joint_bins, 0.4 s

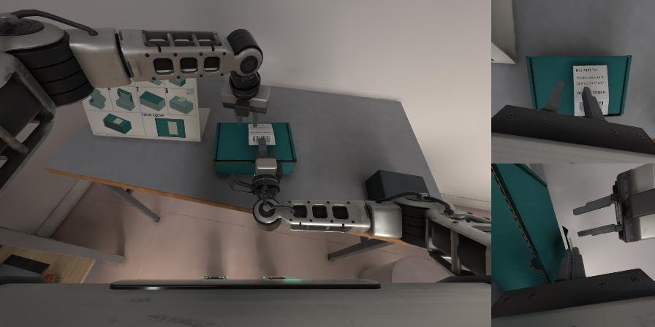R joints 34 25 -91 106 -56 -85 8, 448 -48 122, 100 1 -1, 1 0 100, 0. L joints 88 11 -98 79 80 -75 56, 510 -6 150, 19 -5 -98, -23 -97 1, 36. Torso joints 459. Base. Head 0 56. Camera 111 0 520, 56 0 -83, 0 -100 0

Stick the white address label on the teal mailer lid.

128 127 129 130 145 127 123 5 122 104 131 88 137 120 129 84 129 128 128 128 128 128
